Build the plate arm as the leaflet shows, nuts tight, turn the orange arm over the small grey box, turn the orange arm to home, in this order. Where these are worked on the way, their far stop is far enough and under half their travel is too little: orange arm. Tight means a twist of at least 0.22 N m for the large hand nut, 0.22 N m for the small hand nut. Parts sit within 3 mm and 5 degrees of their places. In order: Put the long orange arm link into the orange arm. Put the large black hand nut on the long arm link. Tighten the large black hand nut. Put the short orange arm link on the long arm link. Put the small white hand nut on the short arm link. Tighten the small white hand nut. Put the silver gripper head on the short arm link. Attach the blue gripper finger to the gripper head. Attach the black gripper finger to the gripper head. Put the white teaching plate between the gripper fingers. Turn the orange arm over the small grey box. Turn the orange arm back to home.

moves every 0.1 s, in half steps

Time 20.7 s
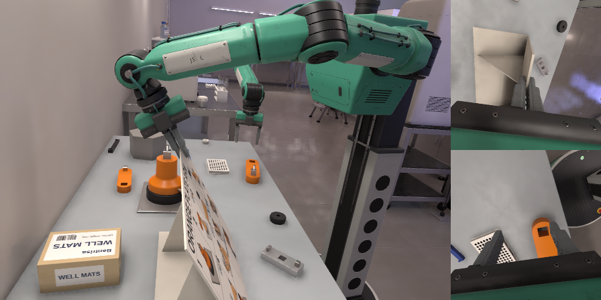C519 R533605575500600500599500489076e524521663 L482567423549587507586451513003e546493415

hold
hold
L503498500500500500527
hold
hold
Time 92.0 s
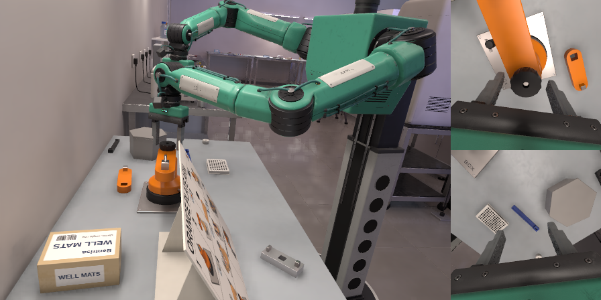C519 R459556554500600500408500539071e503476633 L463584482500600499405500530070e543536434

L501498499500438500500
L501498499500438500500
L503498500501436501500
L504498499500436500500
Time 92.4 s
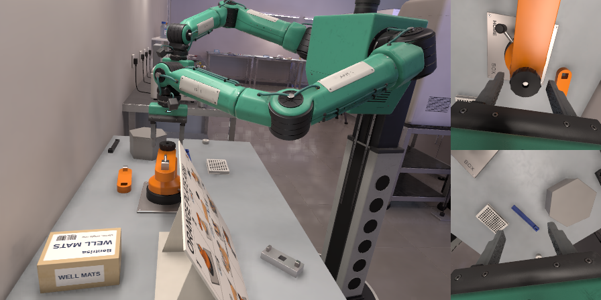C519 R459556554500600500408500539071e503476633 L463584482500600500401500484070e543539436

L504498499500436500500
L504498499500436500500
L504498499500436500500
L504498499500438500500
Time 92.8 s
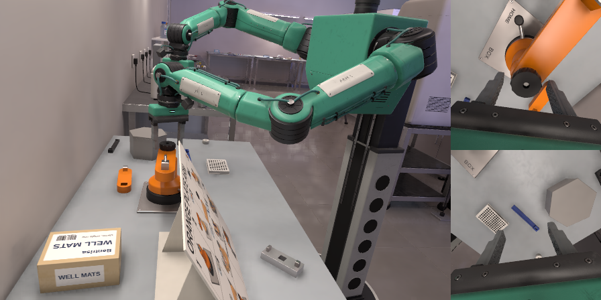C519 R459556554500600500408500539071e503476633 L463584482500600500419500441070e544542438

L501498499500438500500
L503498500500436500500
L503498500500436500500
L504500499500436500500
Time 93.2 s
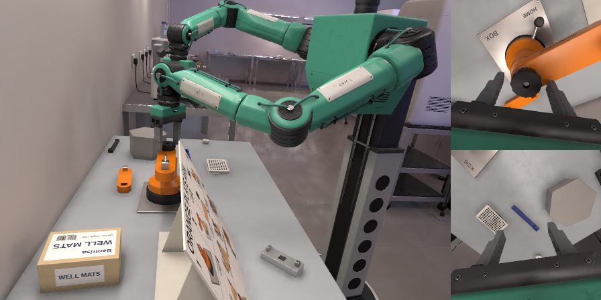C519 R459556554500600500408500539071e503476633 L463584482501600500454500411070e544545440

L503498497500436500500
L501498499499442501500
L501498499500466500500
L501498499500488500500
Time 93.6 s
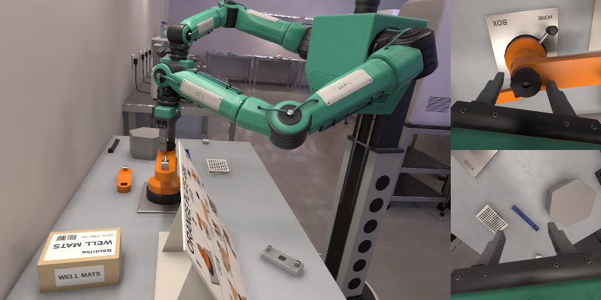C519 R459556554500600499408500539071e503476633 L463584482501600500485500401070e545548443

hold
L504498499
hold
hold
hold
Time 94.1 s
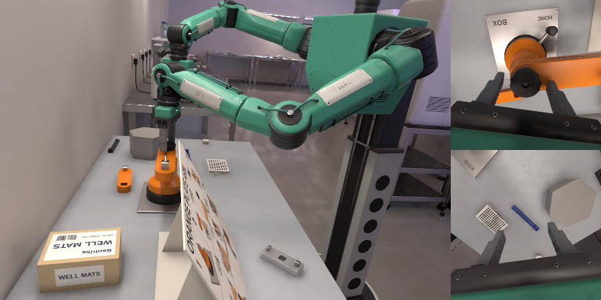C519 R459556554500600500408500539071e503476633 L463584482501600500485500401070e545548443

L503498500500500500495
hold
L503498500501500501495
hold
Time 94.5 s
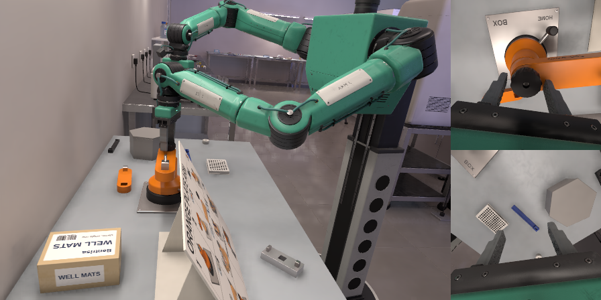C519 R459556554500600500408500539071e503476633 L463584482500600500485500401060e545548443

L503498497500500500495
hold
L503498500500500500495
hold
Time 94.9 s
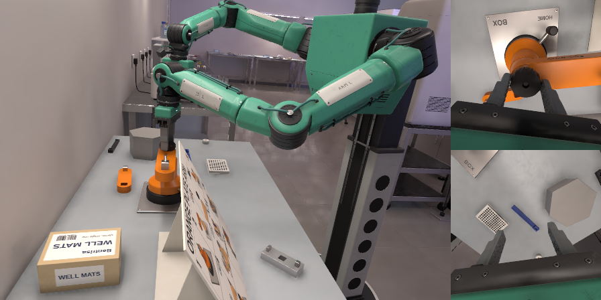C519 R459556554500600500408500539071e503476633 L463584482501600500485500401050e545548443

L504498499500500500495
hold
L504498499500500500495
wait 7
L501498499
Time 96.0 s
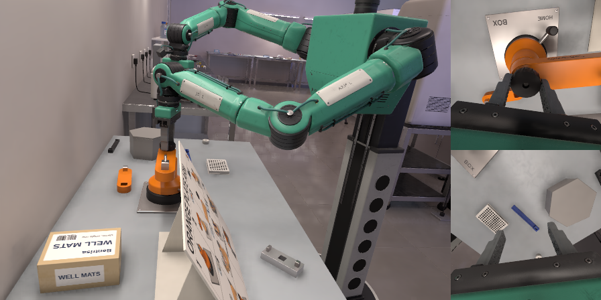C519 R459556554500600500408500539071e503476633 L463584482501600500485500401046e545548442

hold
hold
hold
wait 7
L503498497500508500500
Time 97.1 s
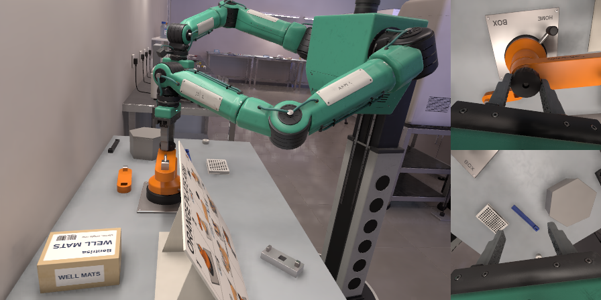C519 R459556554500600500408500539071e503476633 L463584482501600500485500401046e545548443

L501498499500536500500
L504498499500566500500
L504498499501580501500
L504498499500584500500
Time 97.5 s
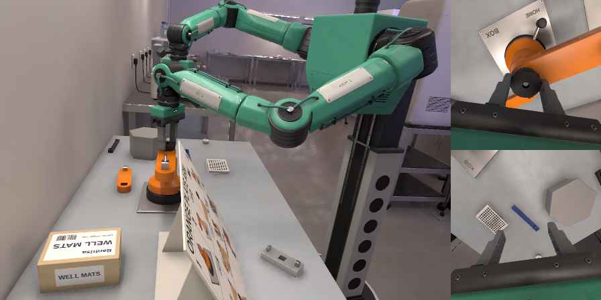C519 R459556554500600500408500539071e503476633 L463584482500600500449500414046e545546441

L503498500500584500500
L503498500500582500500
L503498500500582500500
L501498499500582500500
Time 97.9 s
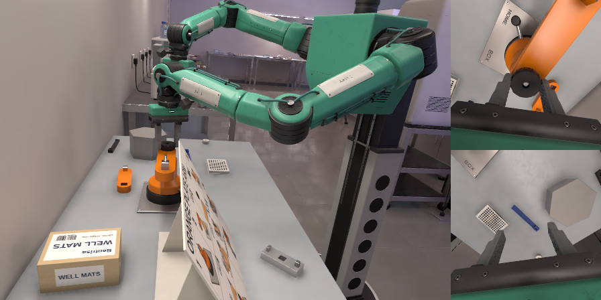C519 R459556554500600500408500539071e503476633 L463584482500600500409500458046e544542438

L501498499500582500500
L501498499500582500500
L504498499500582500500
L504498499500582500500
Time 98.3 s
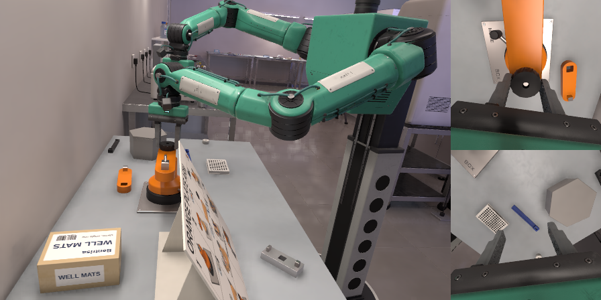C519 R459556554500600500408500539071e503476633 L463584482500600499401500517046e543539436

L504498499500582500500
L503496500500584500500
L503496500500584500500
L503496500500582500500
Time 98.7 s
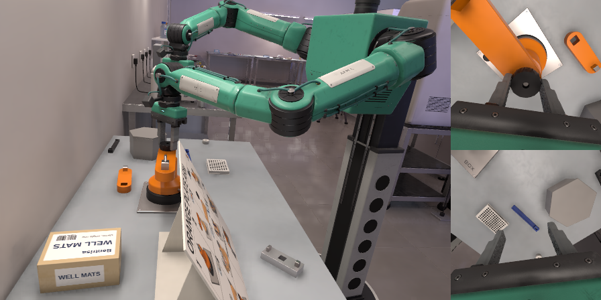C519 R459556553500600500408500539071e503476633 L463584482500600500428500570046e543536434

L503496500500582500500
L504496499500582500500
L504496499500582500500
L504496499500582500500
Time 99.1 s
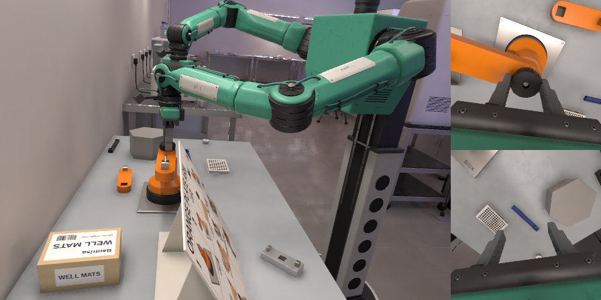C519 R459556554500600500408500539071e503476633 L463584482500600500479500598046e542534432

L503496500500574500500
L503496500500546500500
L503496500500518500500
hold
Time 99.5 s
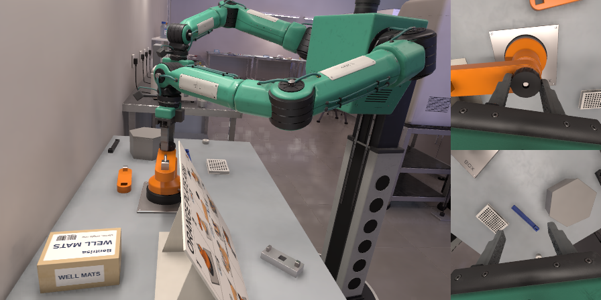C519 R459556554500600500408500539071e503476633 L463584482500600500515500599046e542532432

hold
L503498500500500500524
hold
hold
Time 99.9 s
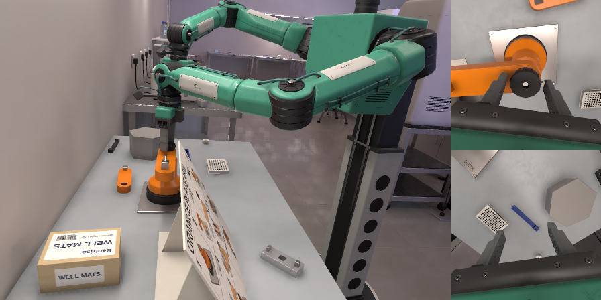C519 R459556554500600500408500539071e503476633 L463584483500600500515500599070e542532432

L503498497
hold
hold
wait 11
L503498500500494500500
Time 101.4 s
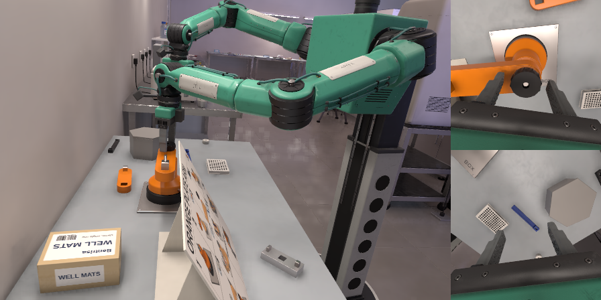C519 R459556554500600500408500539071e503476633 L463584482500600500515500599070e542532432

L503498500500472500500
L504498499500450500500
L503498497500438500500
L503498500500436500500
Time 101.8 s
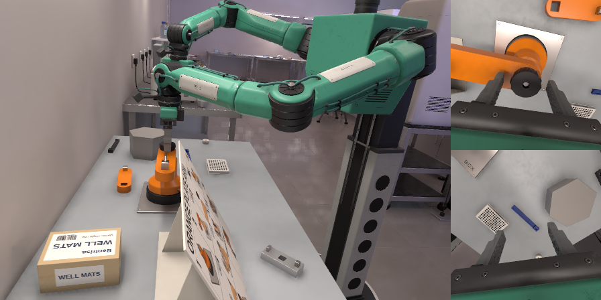C519 R459556554500600500408500539071e503476633 L463584482500600500479500598070e542534433

L503498500500436500500
L503500497499436501500
L503498497500436500500
L504498499500436500500
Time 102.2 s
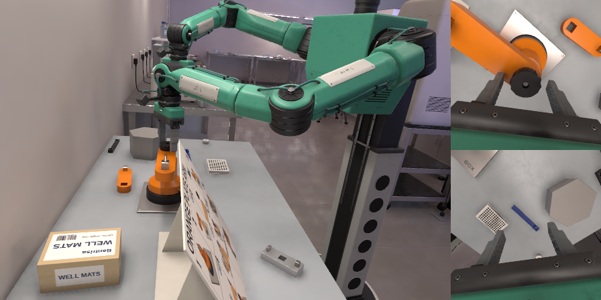C519 R459556554500600500408500539071e503476633 L463584482500600500437500578070e543536434

L504498499500436500500
L501498499500436500500
L501498499500436500500
L503498500500436500500
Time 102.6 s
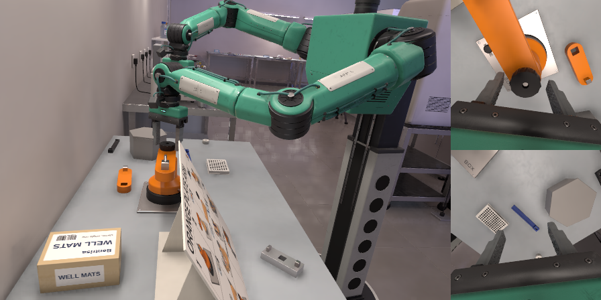C519 R459556554500600500408500539071e503476633 L463584482500600500409500541070e543539436

L504498499499438501500
L504498499499438501500
L503498497500436500500
L501498499501436501500
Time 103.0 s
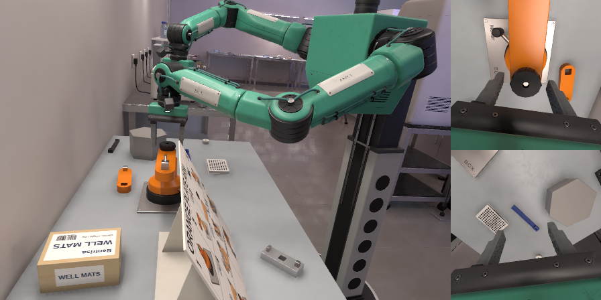C519 R459556554500600500408500539071e503476633 L463584482500600500400500496070e544542437

L501500499500436500500
L503498500500436500500
L503498500500436500500
L504498499500436500500
